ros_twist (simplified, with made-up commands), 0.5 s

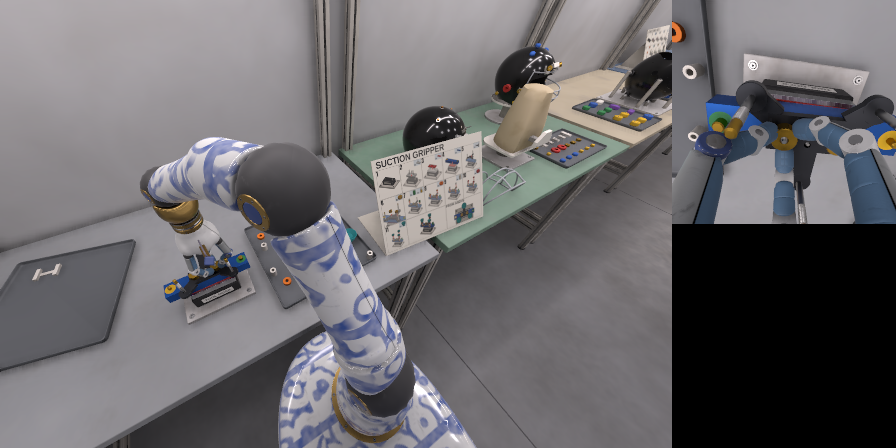R 479 200 119, 0 0 -100, 37 93 0, 16, tips 0 -14 146, 16 8 146, -13 8 146. Base. Head -30 47. Camera 9 111 657, 59 -34 -73, -50 -87 0

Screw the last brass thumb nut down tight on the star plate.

twist: {linear: {x: -0.001, y: -0.002, z: 0.001}, angular: {x: 0.00, y: 0.00, z: 0.79}}
gripper: {position: 0.028}
thumb: {thumb_x: 0.000, thumb_y: -0.022, thumb_z: 0.003}
index: {index_x: 0.018, index_y: 0.011, index_z: 0.002}
middle: {middle_x: -0.017, middle_y: 0.009, middle_z: 0.002}
cmd_vel: {linear: {x: 0.000, y: 0.000}, angular: {z: 0.000}}
head: {pan: 0.00, tilt: 0.00}
